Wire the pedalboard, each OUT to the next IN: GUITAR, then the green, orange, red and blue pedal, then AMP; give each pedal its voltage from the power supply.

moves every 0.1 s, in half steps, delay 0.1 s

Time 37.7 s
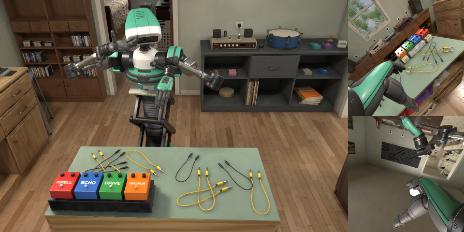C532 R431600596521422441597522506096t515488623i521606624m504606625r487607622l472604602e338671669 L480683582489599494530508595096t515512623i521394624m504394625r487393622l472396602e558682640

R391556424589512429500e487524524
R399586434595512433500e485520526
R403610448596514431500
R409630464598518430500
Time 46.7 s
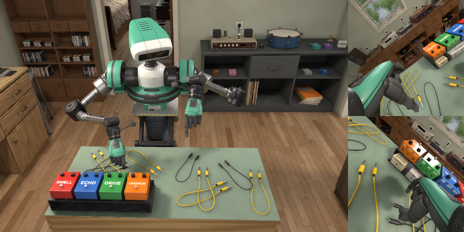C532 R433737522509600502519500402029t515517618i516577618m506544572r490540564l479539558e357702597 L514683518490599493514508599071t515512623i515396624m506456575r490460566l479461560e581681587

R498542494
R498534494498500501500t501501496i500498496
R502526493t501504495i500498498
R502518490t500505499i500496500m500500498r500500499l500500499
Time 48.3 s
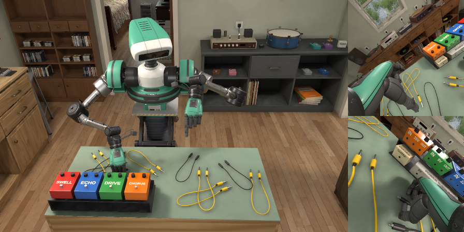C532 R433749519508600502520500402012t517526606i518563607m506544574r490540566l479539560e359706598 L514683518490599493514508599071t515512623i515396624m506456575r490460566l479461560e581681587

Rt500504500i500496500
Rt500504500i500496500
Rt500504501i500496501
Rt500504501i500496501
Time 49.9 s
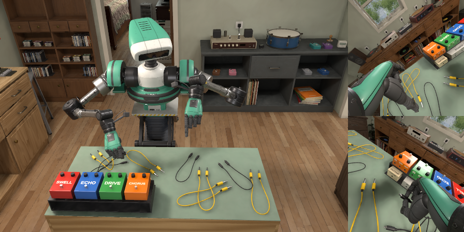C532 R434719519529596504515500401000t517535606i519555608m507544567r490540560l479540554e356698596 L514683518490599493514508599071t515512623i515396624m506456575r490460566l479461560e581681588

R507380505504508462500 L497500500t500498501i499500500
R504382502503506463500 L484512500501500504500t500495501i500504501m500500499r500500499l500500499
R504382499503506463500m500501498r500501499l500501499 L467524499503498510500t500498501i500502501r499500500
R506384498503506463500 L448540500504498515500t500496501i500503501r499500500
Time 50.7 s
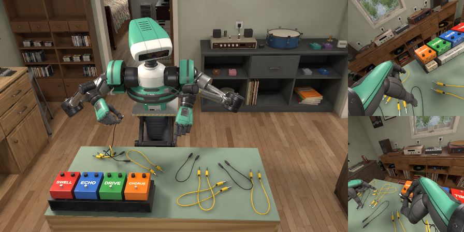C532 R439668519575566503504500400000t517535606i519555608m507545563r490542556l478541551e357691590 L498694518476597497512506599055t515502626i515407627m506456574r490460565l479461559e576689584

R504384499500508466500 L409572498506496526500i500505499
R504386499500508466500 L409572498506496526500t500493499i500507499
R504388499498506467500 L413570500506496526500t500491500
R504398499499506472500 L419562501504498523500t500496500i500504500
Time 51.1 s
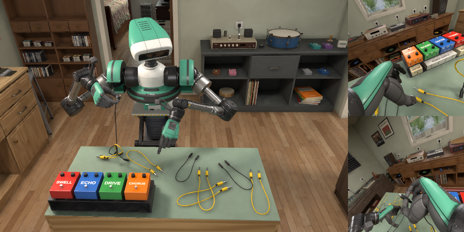C532 R441642519589546499499500400000t517535606i519555608m507545563r490543556l478541551e360686585 L478709517458591501508502600047t515496625i515411626m506456574r490460566l478461560e568700582

R506412500499504474500 L429552500503498521500t500497500i500505500
R507434502499504480500 L445540500501496517500t500497500i500505500
R506454500500504487500 L462528501502496512500i500505500e482520500
R504476502499502493500 L480514501t500497500
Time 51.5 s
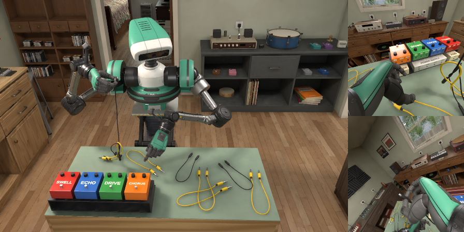C532 R442623518596529496496500400000t517535606i519555608m507545563r490543556l478541551e364681579 L462720517445583503506500600038t515490625i515418625m506456574r490460566l478461560e560709582

R501492502 L494504500500500503500t500497500
Lt500495499i501506499m500500499r500500499l501500499
Lt499500500i499500500m500500499r500499500l501500500
L500498500t499500500i500498500m500501500
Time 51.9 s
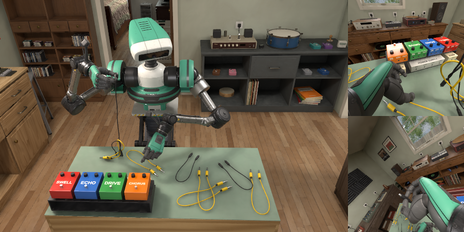C532 R442620518597526495495500400000t517535606i519555608m507545563r490543556l478541551e364680579 L460722517442582503505500600030t515485624i516424625m506456574r490460566l479461560e559710582

Lt500501500m500500501
Li500499500
hold
hold
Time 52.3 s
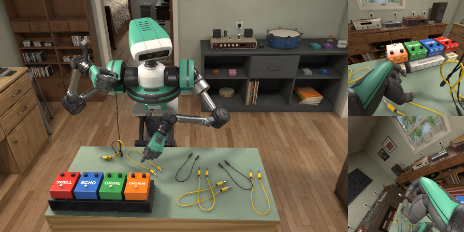C532 R442620518597526495495500400000t517535606i519555608m507545563r490543556l478541551e364680579 L460722517443582503505500600032t515486624i515421625m506456575r490459566l479461560e559710582

R501496502 L501496502
R504480499 L504480499
R510464497 L509462498
R514454498 L512454498
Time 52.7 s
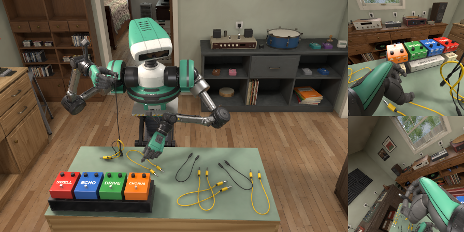C532 R443619518597526495495500400000t517535606i519555608m507545563r490543556l478541551e365679578 L460720517443582503505500600032t515486624i515421625m506456575r490459566l479461560e559710581

R514450498 L514452498
R513450497 L515452496
R513452497 L515450496
R513452497 L515450496
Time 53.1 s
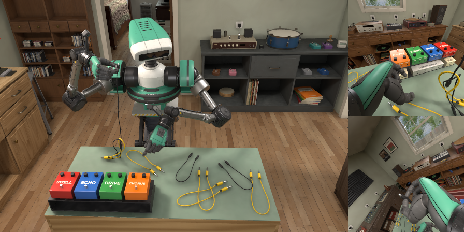C532 R446607517597526495495500400000t517535606i519555608m507545563r490543556l478541551e370669573 L463709516442582503505500600032t515486624i515421625m506456575r490459566l479461560e560705578

R513450497 L514450498
R514452498 L514450498
R516454500 L514450498
R513454500 L512454498
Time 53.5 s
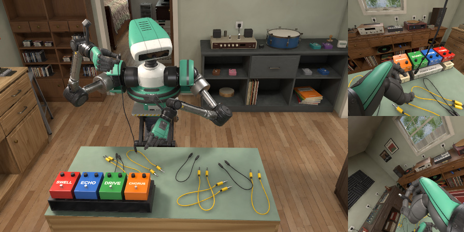C532 R449597517596526495495500400000t517535606i519555608m507545563r490543556l478541551e375661570 L466698516443582503505500600032t515486624i515421625m506456575r490459566l479461560e560701576

R513458500 L510460499
R507474499 L506474500
hold
hold
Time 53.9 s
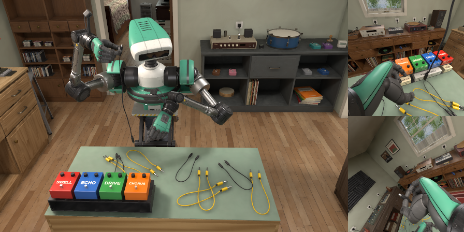C532 R451590517597526495495500400000t517535606i519555608m507545563r490543556l478541551e378656569 L468692516443582503505500600032t515486624i515421625m506456575r490459566l479461560e560699574

hold
L500500500
hold
hold
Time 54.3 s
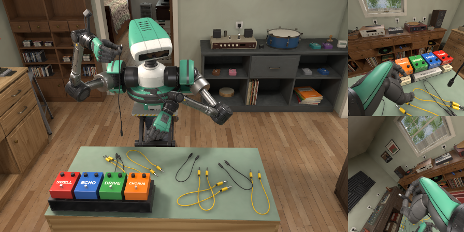C532 R451590516597526495495500400000t517535606i519555608m507545563r490543556l478541551e378656569 L468692516443582503505500600032t515486624i515421625m506456575r490459566l479461560e560699574

hold
hold
hold
hold
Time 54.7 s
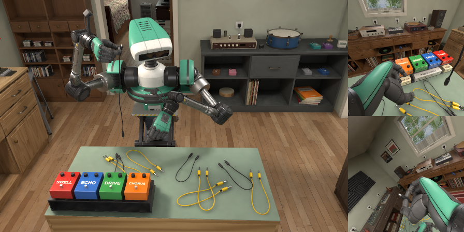C532 R451590516597526495495500400000t517535606i519555608m507545563r490543556l478541551e378656569 L468692516443582503505500600032t515486624i515421625m506456575r490459566l479461560e560699574

hold
hold
hold
hold
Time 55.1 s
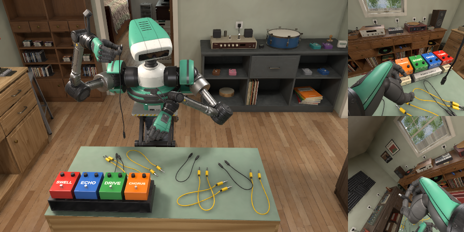C532 R451590516597526495495500400000t517535606i519555608m507545563r490543556l478541551e378656569 L468692516443582503505500600032t515486624i515421625m506456575r490459566l479461560e560699574

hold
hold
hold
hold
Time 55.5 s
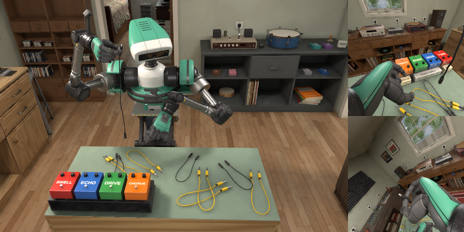C532 R451590516597526495495500400000t517535606i519555608m507545563r490543556l478541551e378656569 L468692516443582503505500600032t515486624i515421625m506456575r490459566l479461560e560699574

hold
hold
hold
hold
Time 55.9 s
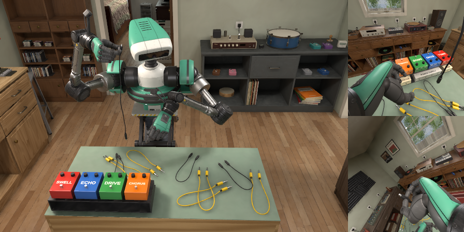C532 R451590516597526495495500400000t517535606i519555608m507545563r490543556l478541551e378656569 L468692516443582503505500600032t515486624i515421625m506456575r490459566l479461560e560699574

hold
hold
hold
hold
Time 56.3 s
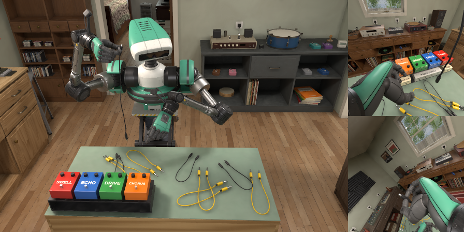C532 R451590516597526495495500400000t517535606i519555608m507545563r490543556l478541551e378656569 L468692516443582503505500600032t515486624i515421625m506456575r490459566l479461560e560699574

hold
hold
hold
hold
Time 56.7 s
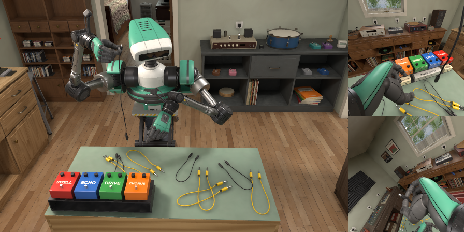C532 R451590516597526495495500400000t517535606i519555608m507545563r490543556l478541551e378656569 L468692516443582503505500600032t515486624i515421625m506456575r490459566l479461560e560699574

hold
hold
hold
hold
